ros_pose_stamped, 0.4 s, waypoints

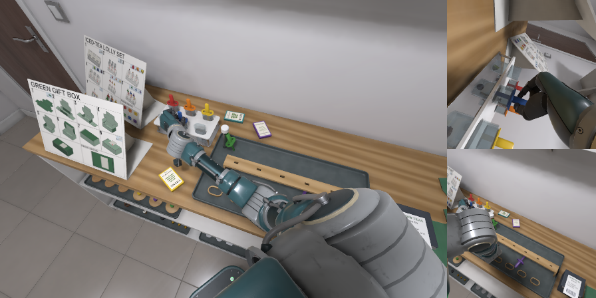R 690 -220 1002, 55 -74 -39, 81 59 4, 5, tips 16 32 124, 16 58 125, 7 45 62, -10 43 56, -22 42 51. Base. Head -34 54. Camera 114 -44 1589, 48 -33 -82, -57 -82 0
pose: {position: {x: 0.6900, y: -0.2197, z: 1.0021}, orientation: {x: 0.386, y: 0.738, z: -0.238, w: 0.500}}
gripper: {position: 0.0052}
thumb: {thumb_x: 0.0159, thumb_y: 0.0315, thumb_z: 0.1238}
index: {index_x: 0.0164, index_y: 0.0584, index_z: 0.1253}
middle: {middle_x: 0.0068, middle_y: 0.0451, middle_z: 0.0624}
ring: {ring_x: -0.0102, ring_y: 0.0435, ring_z: 0.0557}
little: {little_x: -0.0220, little_y: 0.0421, little_z: 0.0508}
base: {forward: 0.0000, left: 0.0000, turn_left: 0.000}
head: {pan: -0.601, tilt: 0.950}

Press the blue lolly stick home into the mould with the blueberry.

pose: {position: {x: 0.6896, y: -0.2190, z: 1.0007}, orientation: {x: 0.386, y: 0.738, z: -0.238, w: 0.501}}
gripper: {position: 0.0000}
thumb: {thumb_x: 0.0182, thumb_y: 0.0481, thumb_z: 0.1185}
index: {index_x: 0.0188, index_y: 0.0424, index_z: 0.1192}
middle: {middle_x: 0.0068, middle_y: 0.0452, middle_z: 0.0623}
ring: {ring_x: -0.0103, ring_y: 0.0437, ring_z: 0.0556}
little: {little_x: -0.0212, little_y: 0.0412, little_z: 0.0515}
